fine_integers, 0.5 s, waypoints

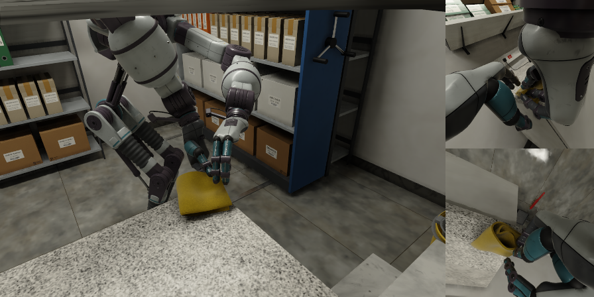R 511 -639 898, 62 -76 -19, 3 27 -96, 1, tips 25 44 154, 29 65 156, 6 66 155. L 543 -633 896, 1 -50 -87, -1 87 -50, 97, tips 22 0 153, 30 -116 155, 6 -117 154. Camera 670 -1273 1339, -17 86 -48, 98 18 -3
51113,-63887,89816,-4977,20226,-15475,83,2492,4446,15421,2943,6535,15570,559,6602,15539,54303,-63309,89563,-163,30323,-8065,9658,2181,41,15337,3012,-11629,15500,556,-11685,15449

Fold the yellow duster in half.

51146,-63884,89811,-4985,20229,-15478,0,2489,7827,14023,2844,3985,14439,668,5522,14960,54296,-63405,88967,-175,30323,-8021,9667,2176,137,15312,3017,-11701,15500,552,-11712,15447
